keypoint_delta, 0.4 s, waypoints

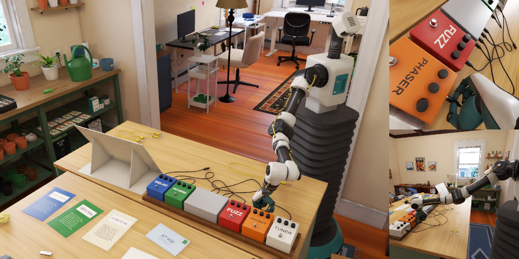R 314 1018 1099, 36 91 -22, -76 42 49, 0, tips 18 35 106, 19 56 108, 7 45 62, -10 43 56, -22 41 51. Base. Camera 1051, 0 48 88, 100 0 0

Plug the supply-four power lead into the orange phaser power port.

R497500495497501502504497498t500510496i502489493m500500500r500500499l501500501
